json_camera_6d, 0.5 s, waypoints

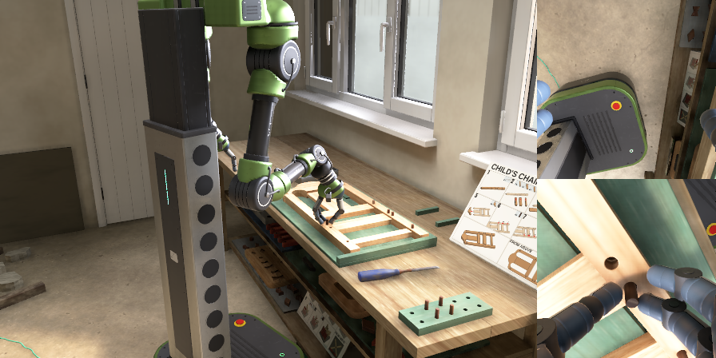R 211 142 1793, -4 93 37, -99 -8 11, 14, tips 0 -12 145, 12 23 147, -12 15 147. L -208 -38 2183, 3 95 32, 95 -13 29, 111, tips 0 65 146, 12 -63 147, -12 -63 147. Base. Camera 774, -3 -95 -32
{"right": {"position": [0.211, 0.142, 1.793], "rotation": [-0.133, 0.367, -0.921, -0.991, -0.082, 0.110], "gripper": 0.014, "thumb": [0.000, -0.012, 0.145], "index": [0.012, 0.023, 0.147], "middle": [-0.012, 0.015, 0.147]}, "left": {"position": [-0.208, -0.038, 2.183], "rotation": [-0.313, -0.298, 0.902, 0.949, -0.125, 0.288], "gripper": 0.111, "thumb": [0.000, 0.065, 0.146], "index": [0.012, -0.063, 0.147], "middle": [-0.012, -0.063, 0.147]}, "base": [0.000, 0.000, 0.000]}

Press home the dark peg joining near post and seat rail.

{"right": {"position": [0.200, 0.124, 1.791], "rotation": [-0.133, 0.353, -0.926, -0.991, -0.059, 0.120], "gripper": 0.024, "thumb": [0.000, -0.021, 0.145], "index": [0.012, 0.021, 0.147], "middle": [-0.012, 0.020, 0.147]}, "left": {"position": [-0.208, -0.038, 2.183], "rotation": [-0.313, -0.299, 0.902, 0.949, -0.125, 0.288], "gripper": 0.111, "thumb": [0.000, 0.065, 0.146], "index": [0.012, -0.063, 0.147], "middle": [-0.012, -0.063, 0.147]}, "base": [0.000, 0.000, 0.001]}
